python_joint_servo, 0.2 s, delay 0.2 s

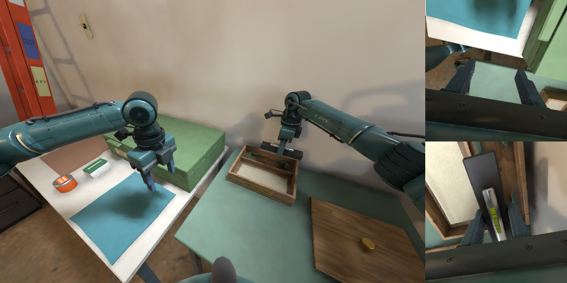R joints 85 29 -76 55 -100 97 -39, 608 -253 117, 0 0 -100, 90 -44 0, 36. L joints 90 47 -78 117 96 -101 -45, 390 170 163, 0 0 -100, 90 -43 0, 65. Torso joints 256. Base. Camera 118 5 482, 82 5 -56, 6 -100 0
right.servo_j([1.485, 0.503, -1.325, 0.965, -1.752, 1.697, -0.675])
right.gripper.move(0.036)
left.servo_j([1.570, 0.819, -1.363, 2.050, 1.670, -1.755, -0.778])
left.gripper.move(0.065)
torso.move(0.256)
base.move(0.000, 0.000, 0.000)

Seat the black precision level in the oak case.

right.servo_j([1.460, 0.357, -1.348, 0.747, -1.779, 1.621, -0.743])
right.gripper.move(0.000)
left.servo_j([1.570, 0.820, -1.363, 2.053, 1.670, -1.755, -0.776])
